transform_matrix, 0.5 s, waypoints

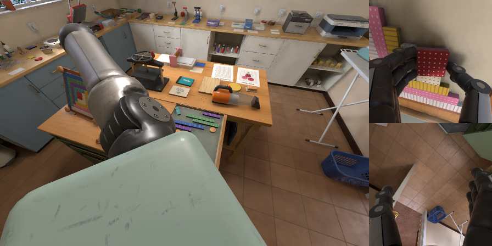R 390 -357 443, 0 0 -100, 0 100 0, 126, tips 0 -75 145, 23 74 147, 0 74 147, -23 74 147. L -19 702 35, -15 -17 -97, 64 74 -23, 47, tips 0 35 145, 23 -30 146, 0 -30 147, -23 -30 147. Base. Head 64 52. Camera 84 69 728, 27 55 -79, 90 -44 0
right matrix: -1.000 0.000 -0.002 0.390 0.000 1.000 0.000 -0.357 0.002 0.000 -1.000 0.443; gripper: 0.126; thumb: 0.000 -0.075 0.145; index: 0.023 0.074 0.147; middle: 0.000 0.074 0.147; ring: -0.023 0.074 0.147
left matrix: -0.759 0.635 -0.146 -0.019 0.652 0.739 -0.173 0.702 -0.002 -0.226 -0.974 0.035; gripper: 0.047; thumb: 0.000 0.035 0.145; index: 0.023 -0.030 0.146; middle: 0.000 -0.030 0.147; ring: -0.023 -0.030 0.147
base: 0.000 0.000 0.000
head: 1.113 0.906

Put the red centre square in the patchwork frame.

right matrix: -1.000 0.000 -0.001 0.390 0.000 1.000 0.001 -0.357 0.001 0.001 -1.000 0.443
left matrix: -0.758 0.635 -0.145 -0.014 0.652 0.739 -0.171 0.697 -0.001 -0.224 -0.975 0.033; gripper: 0.032; thumb: 0.000 0.034 0.145; middle: 0.000 -0.029 0.147; ring: -0.023 -0.029 0.147
head: 1.112 0.906
